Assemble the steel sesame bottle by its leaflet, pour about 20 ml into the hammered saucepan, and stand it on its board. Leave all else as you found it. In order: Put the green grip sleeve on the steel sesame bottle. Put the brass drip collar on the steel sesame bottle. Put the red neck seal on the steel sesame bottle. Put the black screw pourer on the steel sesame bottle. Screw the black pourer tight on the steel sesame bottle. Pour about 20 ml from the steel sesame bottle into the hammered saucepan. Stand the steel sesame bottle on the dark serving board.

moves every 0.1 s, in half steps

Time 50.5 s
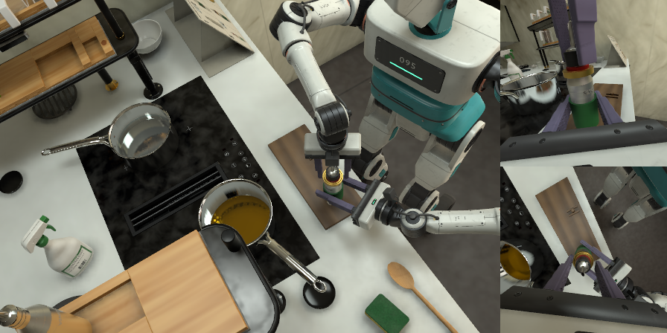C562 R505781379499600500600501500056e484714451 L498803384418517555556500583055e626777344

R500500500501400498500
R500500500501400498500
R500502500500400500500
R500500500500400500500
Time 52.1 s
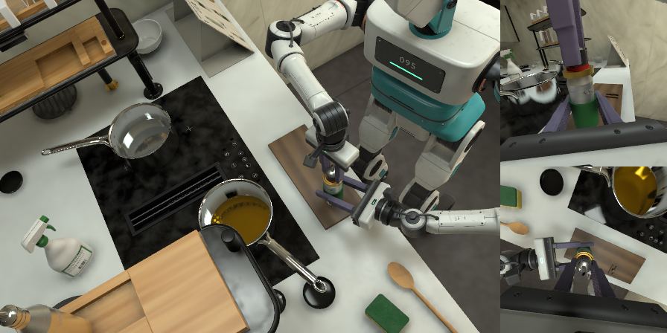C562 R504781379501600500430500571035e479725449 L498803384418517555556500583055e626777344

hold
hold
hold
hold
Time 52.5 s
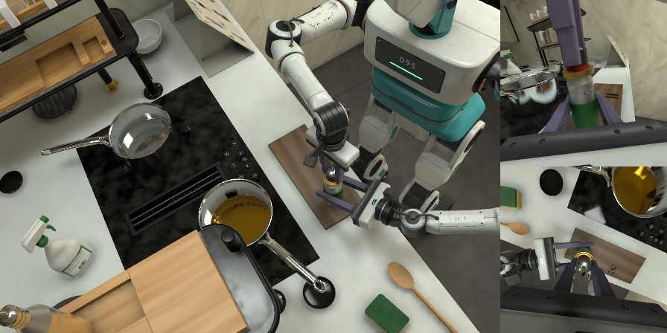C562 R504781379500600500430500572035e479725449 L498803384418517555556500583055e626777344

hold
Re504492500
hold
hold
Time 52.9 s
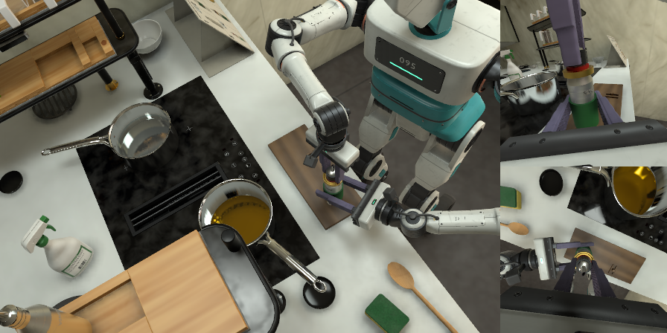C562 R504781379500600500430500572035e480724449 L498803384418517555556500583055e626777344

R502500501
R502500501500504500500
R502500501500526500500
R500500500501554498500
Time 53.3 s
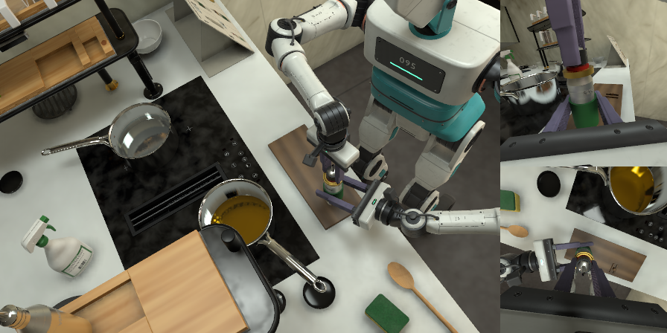C562 R505781379500600500437500577035e480724449 L498803384418517555556501583055e626777344

R500500500501582498500
R502500501500600500500
R502500501500606500500
R502500501500608500500
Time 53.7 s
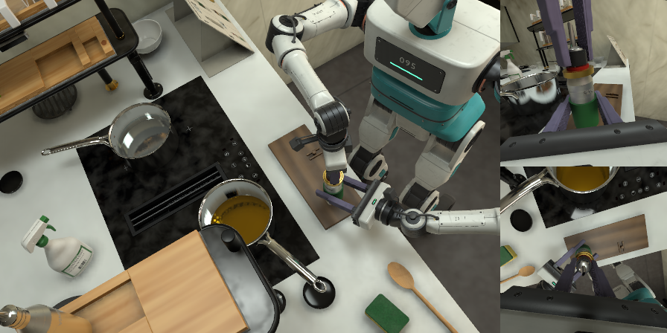C562 R505781379500600499492501600035e480722450 L498803384418517555556501583055e626777344

R502500501501608498500e510478502
R502500501501608498500
R501500503501608498500
R501500503503608499500
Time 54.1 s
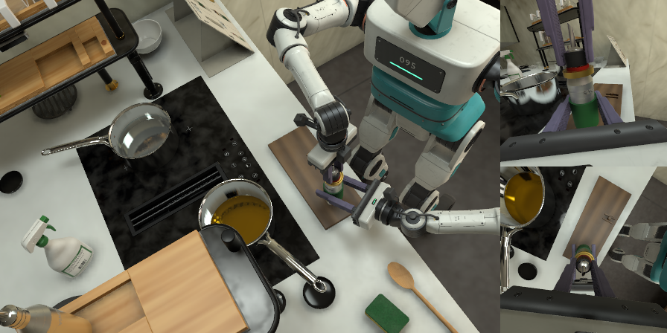C562 R505781379500600499575501566035e482717451 L498803384418517555556501583055e626777344

R502500501503610499500
R502500501501610498500e516478503
R501500503501608498500
R503500503501608498500
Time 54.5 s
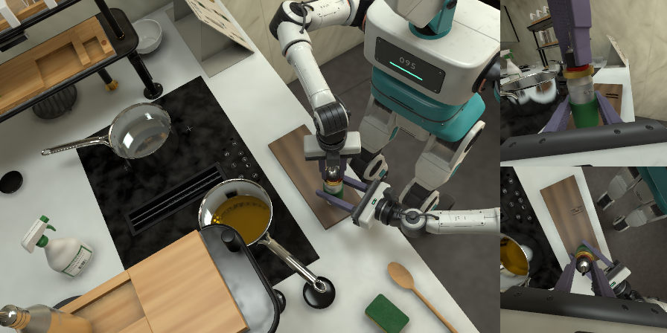C562 R505782379499600499600501500035e485713452 L498803384418517555556500583055e626777344

R504500502501608498500
R504500502503608499500
R502500501501608498500
R504500502501606498500e521476503
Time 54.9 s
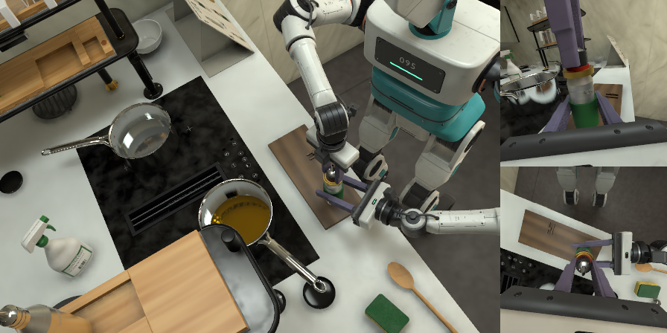C562 R505782379499600500560500420035e488709453 L498803384418517555556500583055e626777344

R504500502501596498500
R504500500501584498500
R501500498500576500500
R498500499500568500500
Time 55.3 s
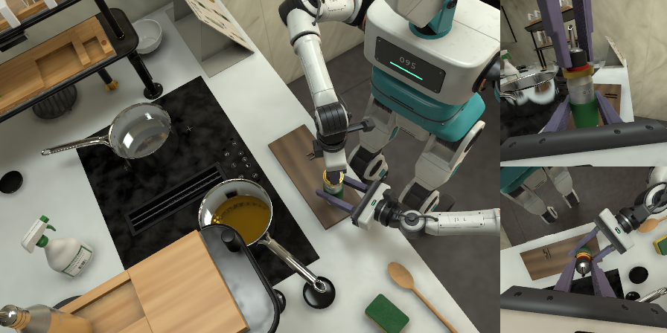C562 R505782379500600500502500400035e492705453 L498803384420517557558500581055e626777344

R500500500500560500500
R497500501502554501500
R497500501502534501500
hold
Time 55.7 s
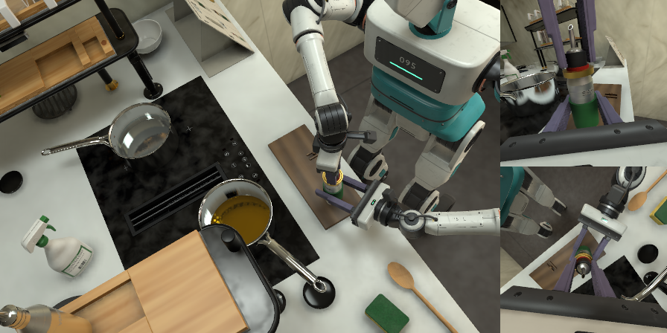C562 R505782379500600501469501405035e494704453 L498803384420517557558500582055e625777344

hold
hold
R499500502502504501521
hold
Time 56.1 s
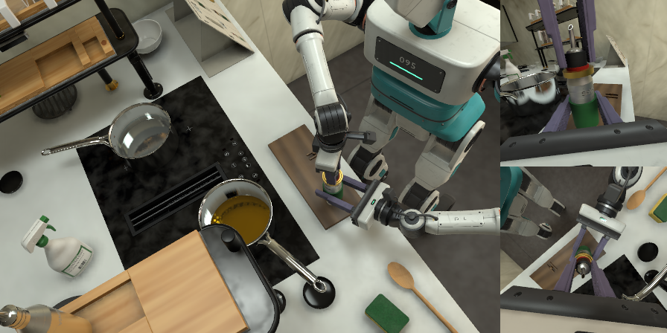C562 R505782379501600500468500405035e494704453 L497803384419517556557500582055e626777344

R499500502502504501500
hold
hold
hold
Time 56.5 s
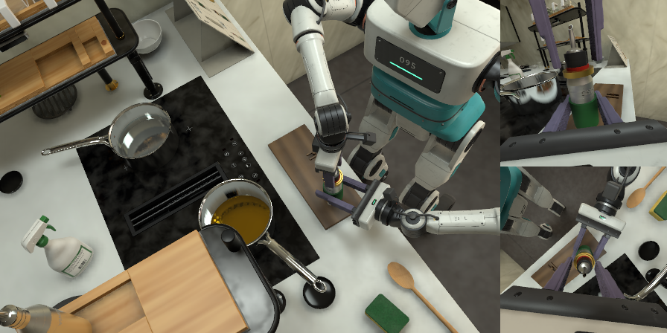C562 R505782379500600501466501406056e494704453 L497803384418517555556500583055e626777344

hold
R480494511
R456488524
R442480546
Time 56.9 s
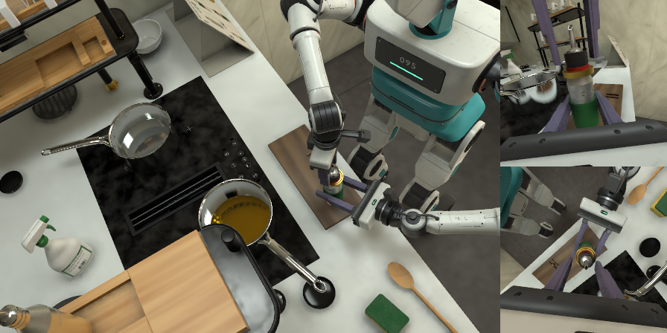C562 R502781381500600501466501406056e492703455 L498803384418517555556500583055e626777344

R441476568e465472572
R457472586
R475470594500500500500 L499496502
R482472597e461488596 L497482501
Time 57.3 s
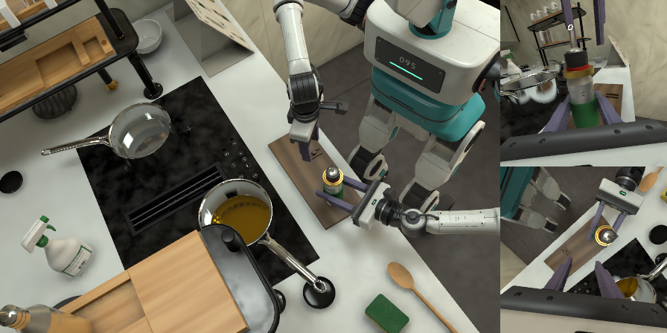C562 R491775399500600500466500406056e485696474 L498803384418517555556500583055e626777344

R482472599e461498596 L493462501503498499500
R483472602e463506597 L481444503510496493500
R485472601e465514596 L470430508518496489500
R484472598e465526592 L460426515524494485500
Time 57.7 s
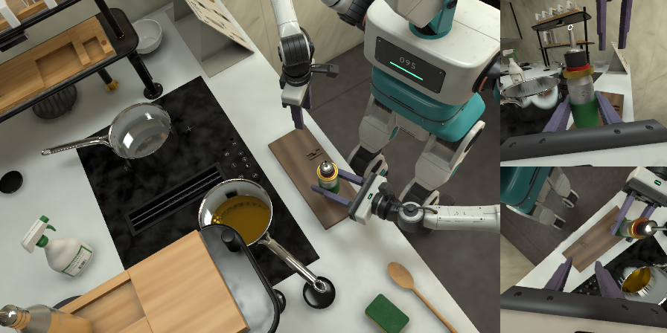C562 R487769421500600500466500406056e476698496 L494792385418517555554491584055e623770342

R483474596e470534587 L452428518528492482500
R484476589 L446438522528492482500
R487478578 L444452523528492482500
R492484556e490524546 L442464522528492482500e439456503
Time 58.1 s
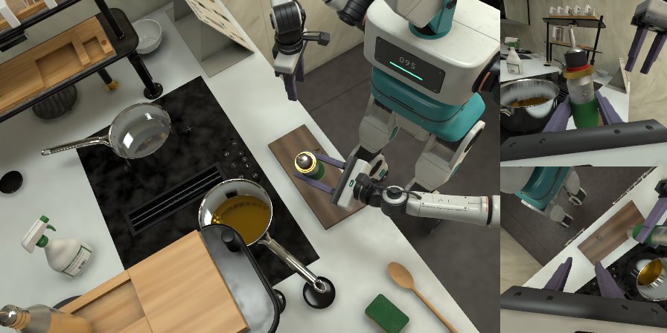C562 R484763440500600499466500406056e472704515 L482779390417517554546466582055e611759341

R497490536e486524522 L440474521528492482500e436462506
R497494516e490514507 L437480524531492481500
L436484526531492481500
R500500500 L436486526528492482500
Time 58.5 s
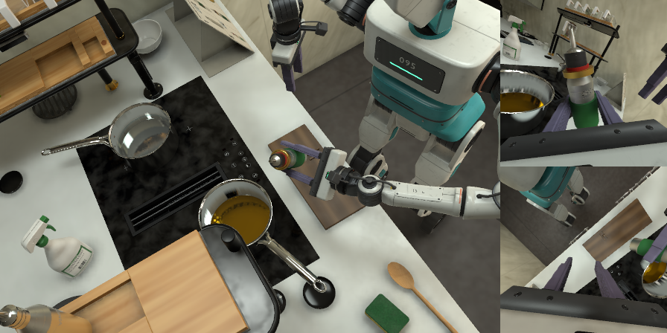C562 R483762445500600500466500406056e470707518 L470775395417517553536444575055e597752343

L437484524528492482500
L437486524530494483500
L437486524530494483500
L438486527528492482500
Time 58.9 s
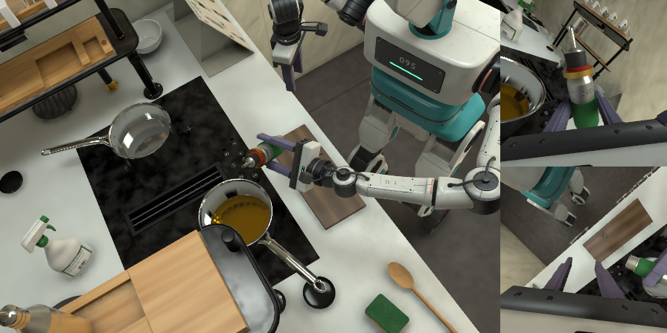C562 R483762445500600501466501406056e470707518 L454772401417517553522422559055e582749349

L436486526528492482500
L436486526528494482500
L439486523527494484500
L454490519521494488500
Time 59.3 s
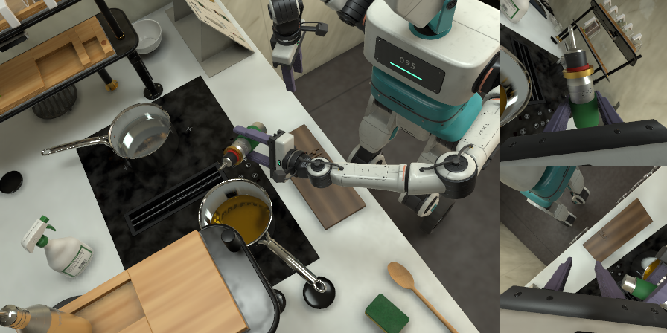C562 R483762445500600501466501406056e470707518 L441769406417517553509410543055e569746358

L470492513515496491500
L487494505
L497498501501498498500
L501498498
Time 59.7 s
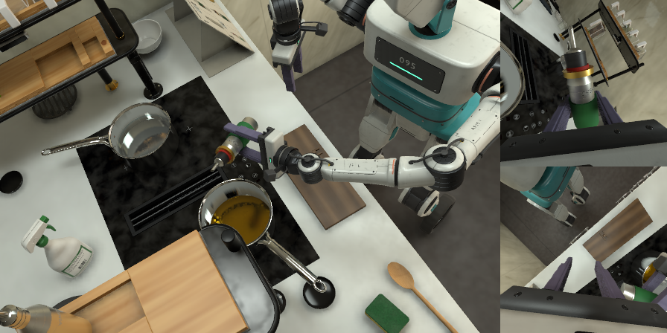C562 R483762445500600501466501406056e470707518 L436768409417518553503406535055e565746362

hold
hold
hold
L500500500521496488500
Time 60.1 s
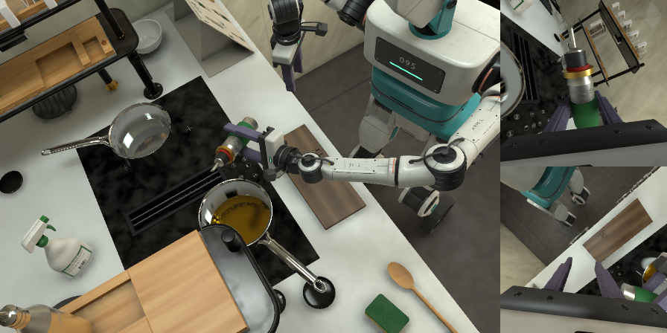C562 R483762445500600501466501406056e470707518 L436768409417518553502406535055e565745362

L500500500543492473500
L500498500558488465500
L500498500565486459500
L502498501568486456500
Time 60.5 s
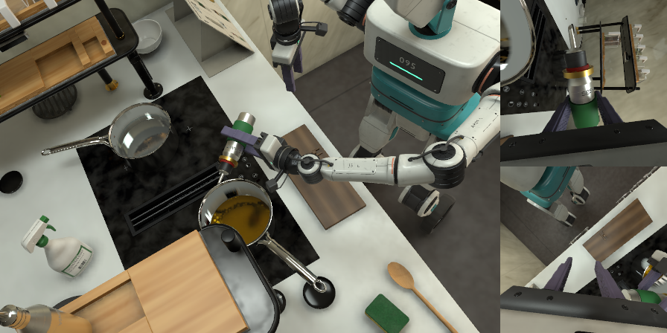C562 R483762445500600501466501406056e470707518 L435768409417517553480402501055e564743363

L502496501568486456500e494476508
L502498501559488461500
L500498500547490469500
L500500500527494484500
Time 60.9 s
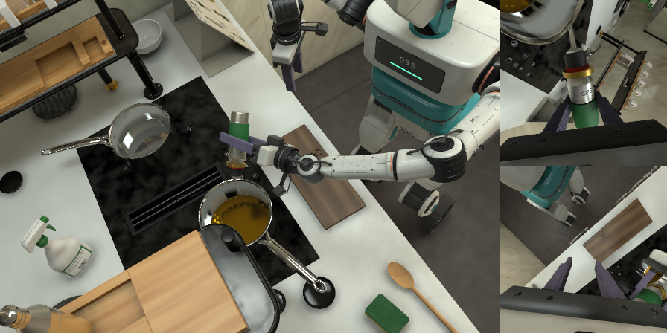C562 R483762445500600501466501406056e470707518 L435768408417518553452427451055e564739364

hold
L501498498500500500500
hold
hold
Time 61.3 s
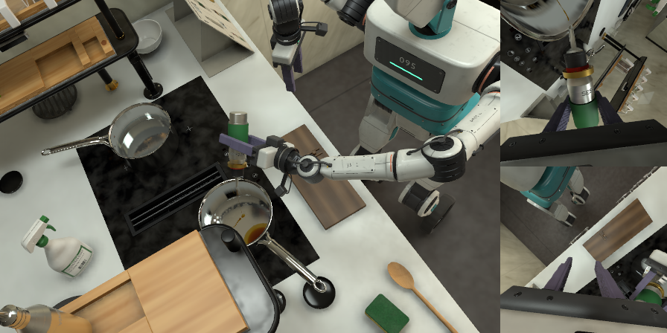C562 R483762445500600501466501406056e470707518 L435768408417518553451430447055e564739364

hold
hold
hold
hold
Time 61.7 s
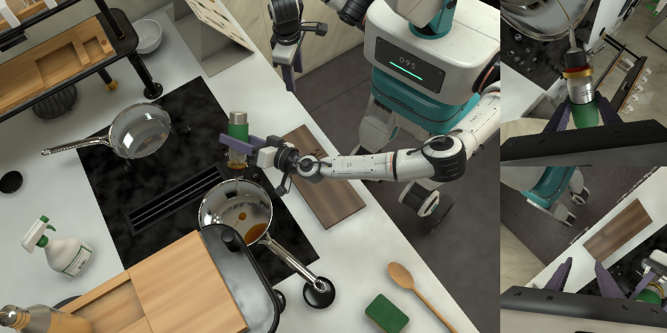C562 R483762445500600501466501406056e470707518 L435768408417518553451430448055e564739364

hold
hold
hold
hold
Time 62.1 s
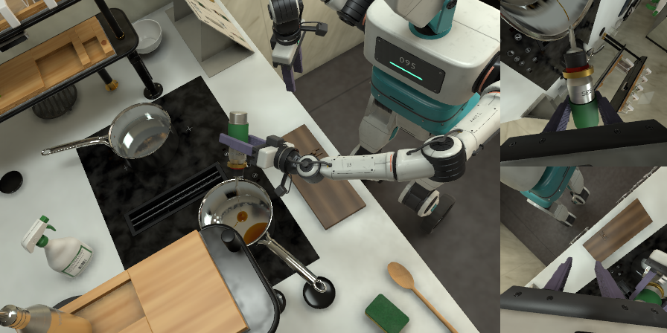C562 R483762445500600501466501406056e470707518 L435768408417518553451430448055e564739364

hold
hold
hold
hold
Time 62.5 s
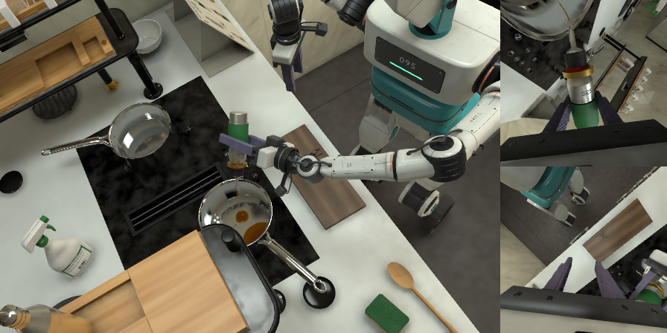C562 R483762445500600501466501406056e470707518 L435768408417518553451430448055e564739364

hold
hold
hold
hold
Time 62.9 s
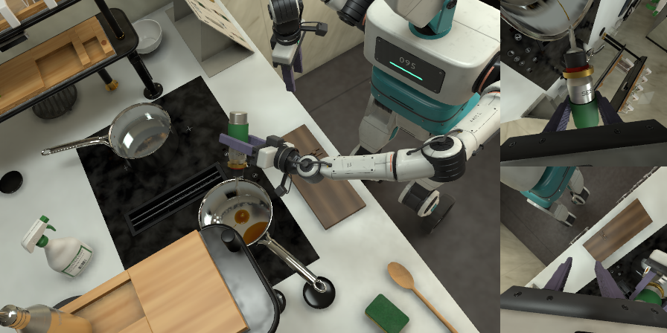C562 R483762445500600501466501406056e470707518 L435768408417518553451430448055e564739364

hold
hold
hold
hold
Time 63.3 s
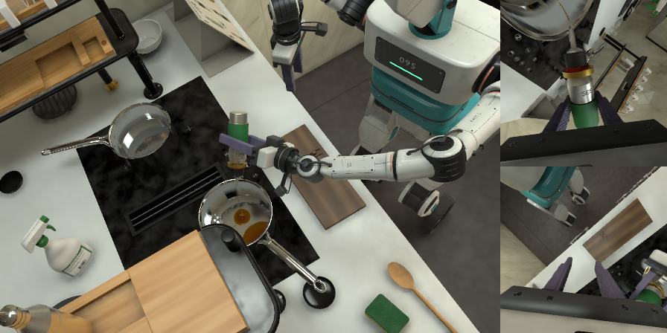C562 R483762445500600501466501406056e470707518 L435768408417518553451430448055e564739364

hold
hold
hold
hold
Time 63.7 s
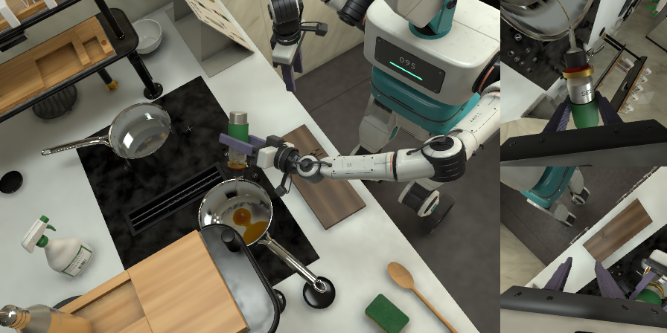C562 R483762445500600501466501406056e470707518 L435768408417518553451430448055e564739364

hold
hold
hold
hold
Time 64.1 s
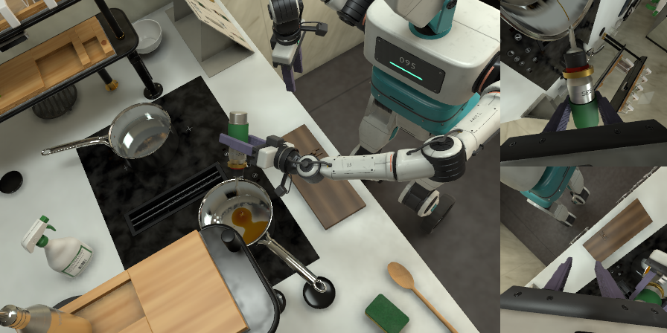C562 R483762445500600501466501406056e470707518 L435768408417518553451430448055e564739364

hold
hold
hold
hold
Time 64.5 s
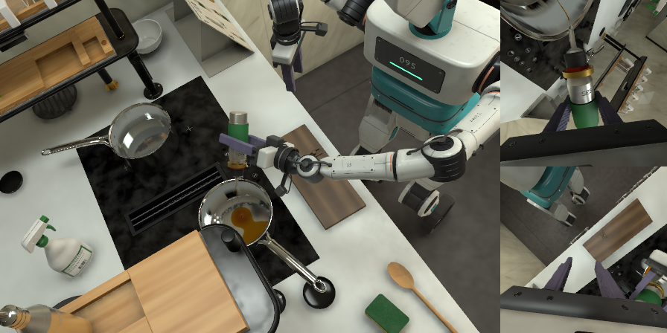C562 R483762445500600501466501406056e470707518 L435768408417518553451430448055e564739364

hold
hold
hold
hold
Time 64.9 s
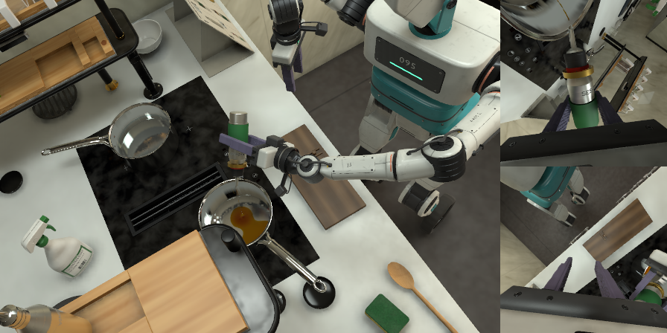C562 R483762445500600501466501406056e470707518 L435768408417518553451430448055e564739364

hold
hold
hold
hold
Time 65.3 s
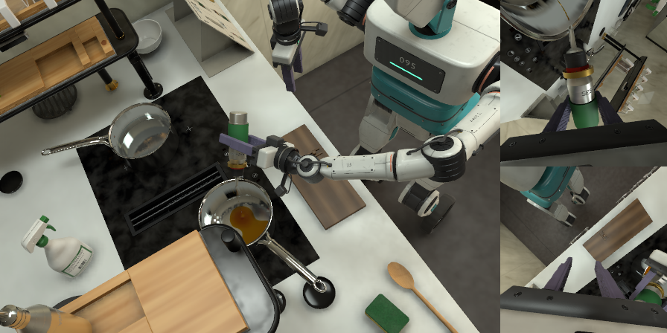C562 R483762445500600501466501406056e470707518 L435768408417518553451430448055e564739364

hold
hold
hold
hold
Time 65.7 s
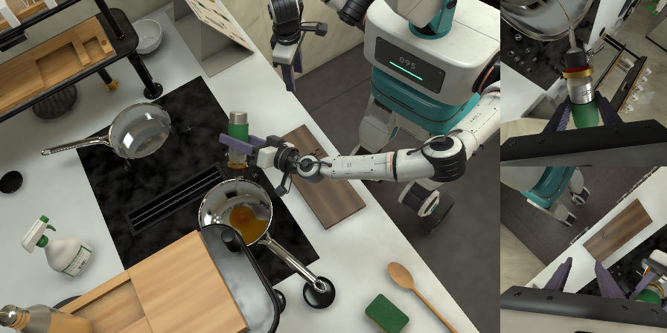C562 R483762445500600501466501406056e470707518 L435768408417518553451430448055e564739364

hold
hold
hold
hold
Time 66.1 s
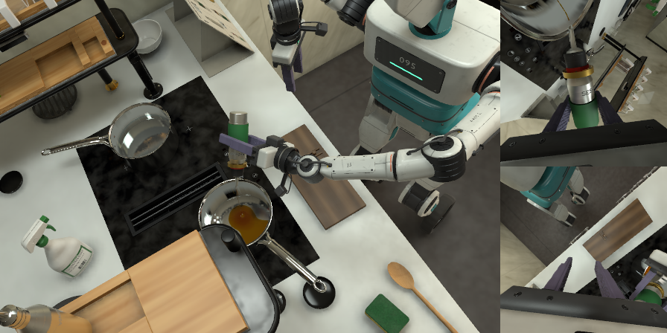C562 R483762445500600501466501406056e470707518 L435768408417518553451430448055e564739364

hold
hold
hold
hold
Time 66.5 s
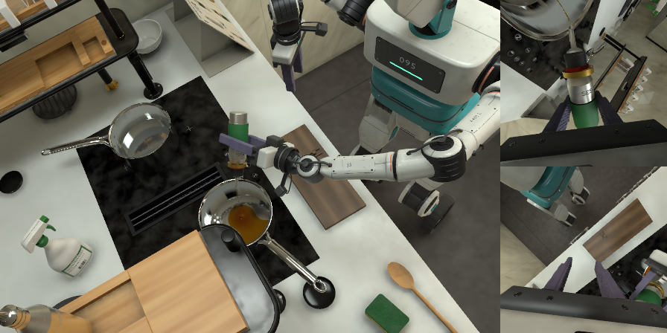C562 R483762445500600501466501406056e470707518 L435768408417518553451430448055e564739364

hold
hold
hold
hold
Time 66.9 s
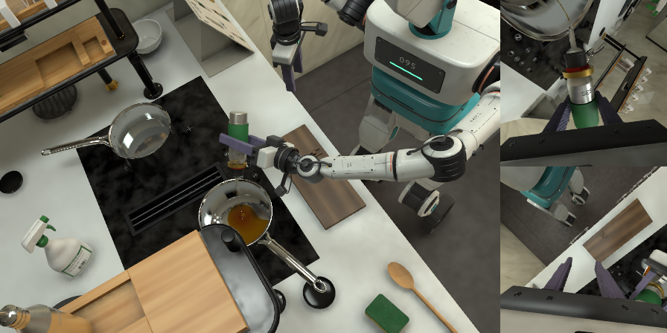C562 R483762445500600501466501406056e470707518 L435768408417518553451430448055e564739364

hold
hold
hold
hold
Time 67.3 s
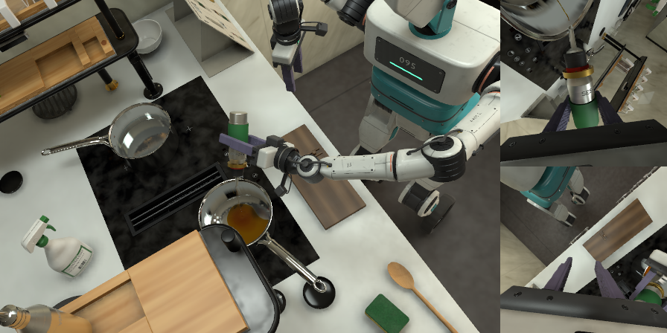C562 R483762445500600501466501406056e470707518 L435768408417518553451430448055e564739364

hold
hold
hold
hold
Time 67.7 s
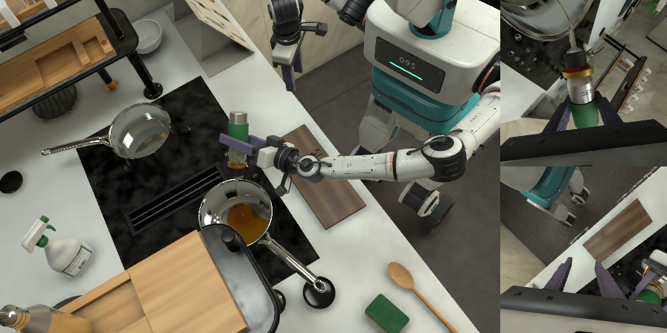C562 R483762445500600501466501406056e470707518 L435768408417518553451430448055e564739364

hold
hold
hold
hold
